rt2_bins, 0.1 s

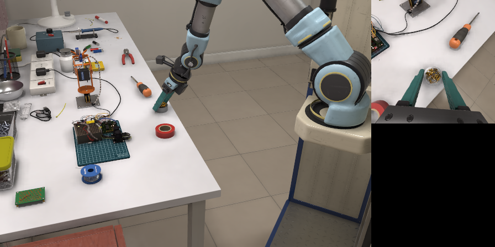R 62 -708 23, -4 -52 -86, -100 6 1, 46. Camera 1126 -53 685, -76 -40 -51, -47 89 0

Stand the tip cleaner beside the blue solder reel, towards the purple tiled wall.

0 129 128 135 127 127 131 141
